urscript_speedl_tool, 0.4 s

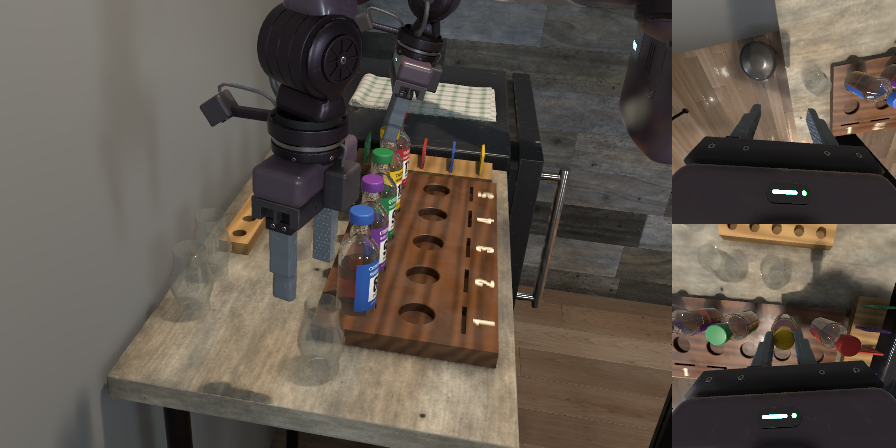R 100 391 1006, -23 97 1, 3 0 100, 28. L -15 357 554, 0 100 0, 45 0 89, 66. Base. Camera 1414, 2 49 87, 100 -4 0

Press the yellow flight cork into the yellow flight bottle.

speedl(in_tool([-0.001, 0.002, 0.000, 0.00, 0.00, 0.00]), a=5) # right
rq_move(161) # right
speedl(in_tool([0.000, 0.000, 0.000, 0.00, 0.00, 0.00]), a=5) # left
rq_move(103) # left
set_base([0.000, 0.000, 0.000])
